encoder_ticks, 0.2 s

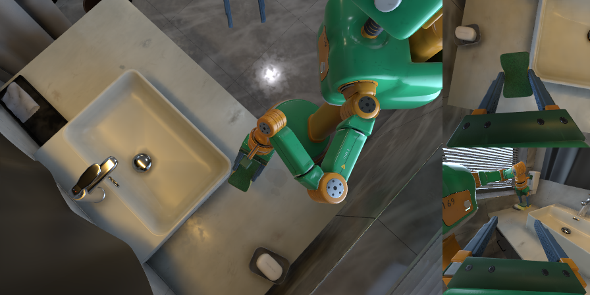R joints 49 48 -21 88 -44 90 -57, 347 -89 305, -14 97 -18, 99 14 -2, 80. L joints 94 69 -78 122 -107 112 106, 354 320 188, 22 40 -89, 86 -51 -1, 51. Torso joints 777. Camera 414 422 1109, 1 -19 -98, -100 1 -1
2608,2594,1808,3053,1547,3068,1398,80,3118,2828,1157,3440,834,3326,3255,51,777

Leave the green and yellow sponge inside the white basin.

2608,2594,1808,3053,1548,3069,1397,80,3112,2788,1158,3348,788,3254,3103,50,777
